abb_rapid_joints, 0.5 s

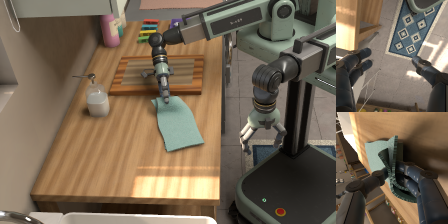R joints 35 77 68 52 -84 77, 547 -285 49, 41 67 -62, -32 -53 -78, 4, tips 0 -10 145, 12 11 147, -12 11 147. L joints 4 99 90 0 -99 -36, 559 199 147, 0 0 -100, -85 53 0, 70, tips 0 44 146, 12 -43 147, -12 -43 146. Torso joints 682. Camera 1302 800 1051, -45 -64 -62, -77 63 -9
T_ROB_R: MoveAbsJ [34.8,77.1,68.3,51.8,-84.0,77.5], vmax, fine, tool0;
T_ROB_R: g_MoveTo 4.1;
T_ROB_R: Set_thumb [0.0,-10.2,145.2];
T_ROB_R: Set_index [11.5,10.8,147.2];
T_ROB_R: Set_middle [-11.5,11.1,147.3];
T_ROB_L: MoveAbsJ [4.2,98.8,89.7,0.5,-98.6,-36.0], vmax, fine, tool0;
T_ROB_L: g_MoveTo 69.8;
T_ROB_L: Set_thumb [0.0,43.9,145.7];
T_ROB_L: Set_index [11.5,-43.1,146.6];
T_ROB_L: Set_middle [-11.5,-43.0,146.5];
Set_torso [682.3];

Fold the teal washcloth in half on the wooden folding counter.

T_ROB_R: MoveAbsJ [37.6,80.1,66.4,51.3,-88.1,78.1], vmax, fine, tool0;
T_ROB_R: g_MoveTo 0.0;
T_ROB_R: Set_thumb [0.0,-1.9,141.2];
T_ROB_R: Set_index [11.5,7.1,145.8];
T_ROB_R: Set_middle [-11.5,8.2,146.5];
T_ROB_L: Set_thumb [0.0,43.7,145.8];
T_ROB_L: Set_index [11.5,-43.3,146.9];
T_ROB_L: Set_middle [-11.5,-43.0,146.8];
